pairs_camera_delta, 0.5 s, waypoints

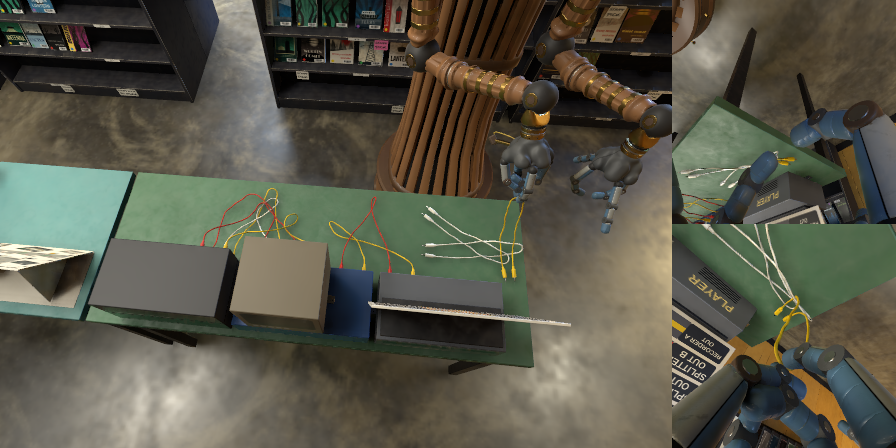R 528 -80 1161, 5 84 53, 99 1 -12, 0, tips 0 17 152, 11 0 177, 0 -24 111, -10 0 176. L 767 -85 1231, -17 61 77, 98 19 7, 26, tips 0 22 163, 146 0 157, 0 -23 163, -144 0 159. Base. Camera 2061, -3 -41 -91

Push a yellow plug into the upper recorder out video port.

R: position x=+2 y=+34 z=-62 rotation rx=+0.9 ry=+0.1 rz=-0.1 thumb thumb_x=+0 thumb_y=+2 thumb_z=+0 index index_x=-11 index_y=+0 index_z=-6 middle middle_x=+0 middle_y=-2 middle_z=+2 ring ring_x=+14 ring_y=+1 ring_z=-9 | L: position x=+0 y=+0 z=+0 grip=+1 thumb thumb_x=+0 thumb_y=+0 thumb_z=+0 index index_x=+1 index_y=+0 index_z=+0 middle middle_x=+0 middle_y=+0 middle_z=+0 ring ring_x=-3 ring_y=+0 ring_z=-2 | base forward=+0 left=+0 turn_left=+0.0
